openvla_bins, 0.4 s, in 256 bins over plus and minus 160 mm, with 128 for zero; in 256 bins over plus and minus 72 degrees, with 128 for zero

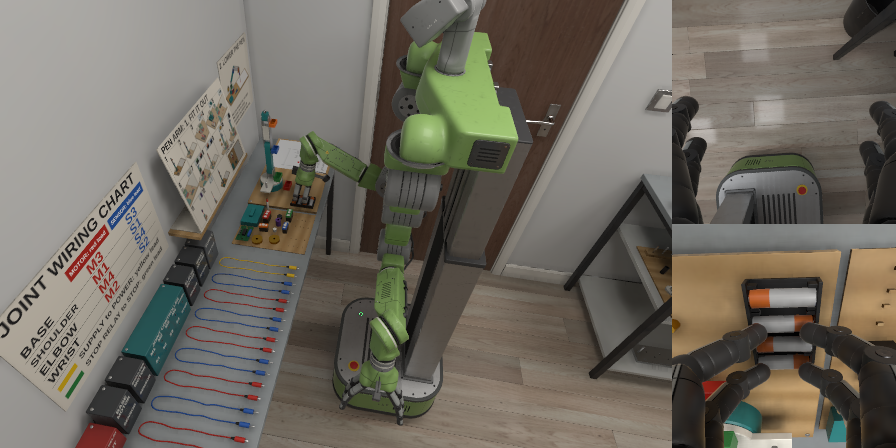R -136 -110 1583, -20 67 72, -17 70 -70, 24, tips 18 -20 146, 18 20 145, -18 20 146, -18 -20 146. L 93 472 1033, -12 90 42, -97 -20 15, 126, tips 18 74 147, 18 -74 147, -18 -74 147, -18 74 147. Base. Camera 1082, 4 -71 -71

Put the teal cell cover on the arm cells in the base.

110 112 99 124 141 140 52 128 128 129 128 127 129 128 128 128 128 128 128 128 128 128 128 128 128 255 128 128 128 128 128 128 128 128 128 128 128 128 128 128 128
